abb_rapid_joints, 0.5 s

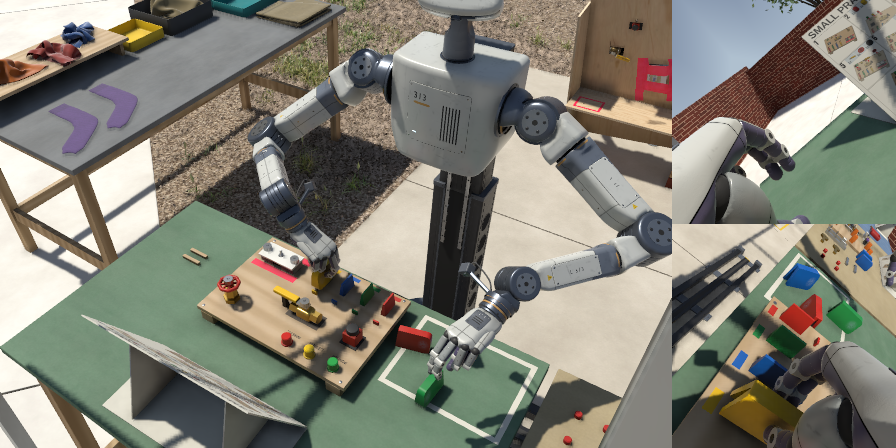R joints 35 45 -47 109 83 -73 -47, 438 -130 937, -1 1 -100, -2 100 1, 16, tips 15 32 124, 24 63 125, 6 63 125, -10 43 56, -22 42 51. L joints 21 61 -36 114 18 -33 47, 590 274 1007, 48 -12 -87, -84 21 -50, 41, tips 15 -19 124, 24 -75 126, 7 -74 125, -10 -40 66, -22 -39 60. Torso joints 788. Base. Camera 1294 532 2013, -61 -44 -65, -57 82 -3
T_ROB_R: MoveAbsJ [35.2,44.8,-46.9,108.6,82.6,-72.9,-46.6], vmax, fine, tool0;
T_ROB_R: g_MoveTo 15.8;
T_ROB_R: Set_thumb [15.0,32.1,124.1];
T_ROB_R: Set_index [24.0,63.1,125.2];
T_ROB_R: Set_middle [6.2,62.6,125.3];
T_ROB_R: Set_ring [-10.0,43.1,55.9];
T_ROB_R: Set_little [-21.7,41.5,51.3];
T_ROB_L: MoveAbsJ [20.9,60.8,-35.6,113.8,17.7,-33.4,47.5], vmax, fine, tool0;
T_ROB_L: g_MoveTo 40.8;
T_ROB_L: Set_thumb [15.3,-18.8,124.5];
T_ROB_L: Set_index [23.6,-74.6,125.5];
T_ROB_L: Set_middle [6.5,-74.5,125.4];
T_ROB_L: Set_ring [-10.0,-40.3,65.9];
T_ROB_L: Set_little [-21.6,-38.7,59.9];
Set_torso [788.2];
Set_base [0.0,0.0,0.0];

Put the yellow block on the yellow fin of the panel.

T_ROB_R: MoveAbsJ [34.2,44.5,-47.3,107.5,81.9,-71.8,-47.9], vmax, fine, tool0;
T_ROB_R: g_MoveTo 1.2;
T_ROB_R: Set_thumb [16.0,43.7,120.9];
T_ROB_R: Set_index [22.9,58.1,123.6];
T_ROB_R: Set_middle [5.9,56.8,123.1];
T_ROB_R: Set_ring [-10.2,43.4,55.6];
T_ROB_R: Set_little [-21.0,40.6,52.1];
T_ROB_L: Set_thumb [15.3,-18.5,124.5];
T_ROB_L: Set_ring [-10.1,-40.4,65.6];
T_ROB_L: Set_little [-21.4,-38.7,59.9];
